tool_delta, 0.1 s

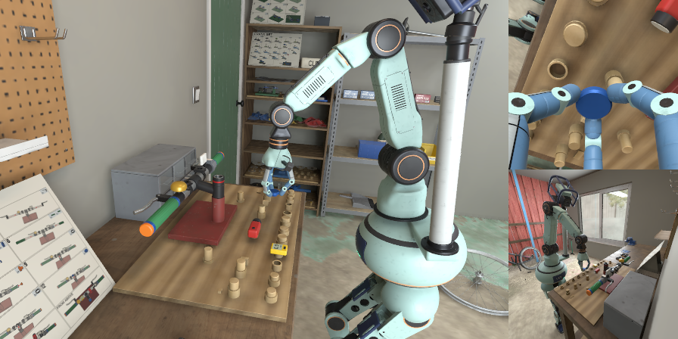R 86 418 975, -1 100 0, -98 -1 18, 29, tips 0 -22 146, 20 12 145, -19 11 146. Base. Camera 1410, 2 34 94, 100 -5 0

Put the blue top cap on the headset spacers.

R523541459500500500485t500520491i477486487m524486486 B500500500
